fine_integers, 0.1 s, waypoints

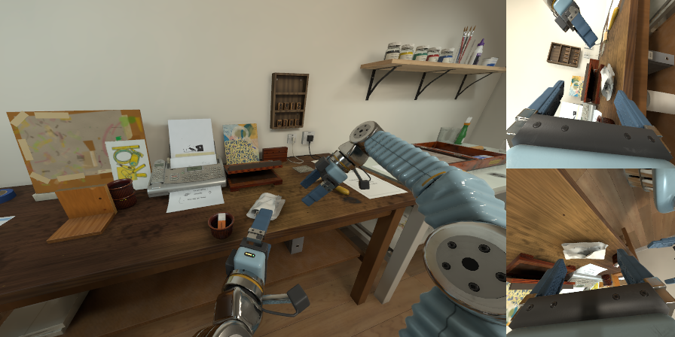R 455 -323 110, 30 54 -79, -88 48 0, 94. L 345 -142 96, 82 -57 0, 0 0 -100, 94. Camera 60 -28 390, 88 -26 -40, -29 -96 0
45545,-32344,10992,-12854,21832,4495,9400,34503,-14184,9567,-8574,16409,-16406,9357

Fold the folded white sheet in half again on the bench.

45283,-32721,11482,-12976,21784,4488,9400,34154,-13786,10084,-8597,16396,-16430,9357
